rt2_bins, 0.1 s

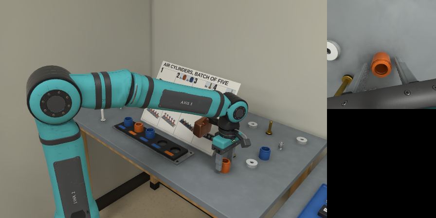R 559 7 30, 0 0 -100, -94 -34 0, 56. Base. Camera 12 -708 664, 35 83 -43, 92 -39 1

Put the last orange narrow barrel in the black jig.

0 128 128 128 128 128 128 179 128 128 128
